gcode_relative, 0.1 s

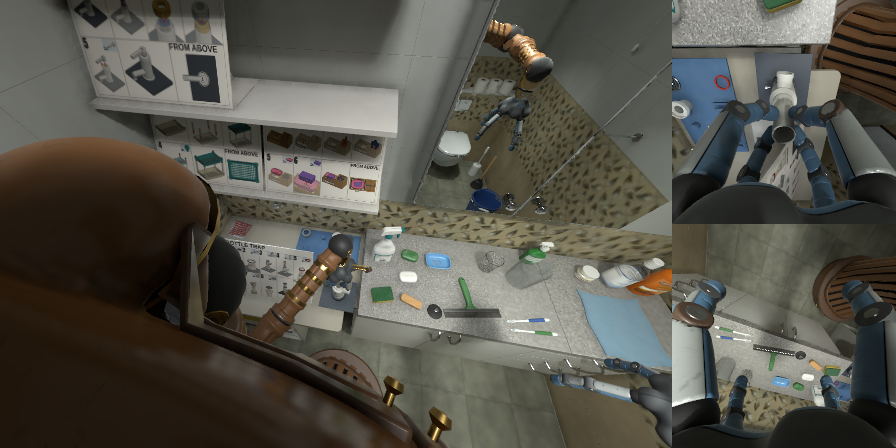R 389 -507 478, 0 0 -100, 0 100 0, 195, tips 0 -110 179, 109 0 179, 0 109 179, -109 0 179. L 412 228 202, -1 1 -100, -38 -92 0, 27, tips 0 22 178, 22 0 177, 0 -24 178, -24 0 178. Base. Head 33 54. Camera 94 36 1122, 49 32 -81, 54 -84 0

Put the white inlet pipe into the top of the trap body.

T2 G91 G1 X-0.3 Y-0.3 Z-2.5 A0.0 B0.0 C0.0 S11.4
